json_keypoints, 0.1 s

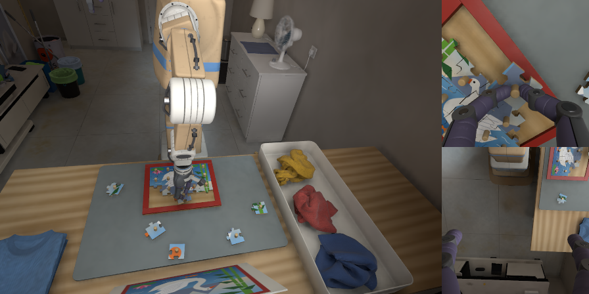R 279 54 616, 0 0 -100, 0 100 0, 126, tips 0 -74 146, 0 74 147. L 32 459 79, 0 0 -100, 59 81 0, 7, tips 0 11 146, 0 -12 146. Base. Camera 59 970 805, -21 -71 -68, -98 19 10
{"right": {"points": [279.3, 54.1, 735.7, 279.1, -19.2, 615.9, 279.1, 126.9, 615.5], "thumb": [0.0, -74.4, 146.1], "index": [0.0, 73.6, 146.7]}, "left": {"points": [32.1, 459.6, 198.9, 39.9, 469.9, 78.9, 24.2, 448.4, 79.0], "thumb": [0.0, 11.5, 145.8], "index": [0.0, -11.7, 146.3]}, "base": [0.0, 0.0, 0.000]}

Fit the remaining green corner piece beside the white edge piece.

{"right": {"points": [279.1, 54.0, 735.7, 279.1, -19.2, 615.8, 279.0, 126.9, 615.6]}, "left": {"points": [45.5, 451.9, 199.5, 49.8, 460.3, 79.5, 41.0, 442.4, 79.5], "thumb": [0.0, 2.8, 142.1], "index": [0.0, 1.1, 140.6]}}
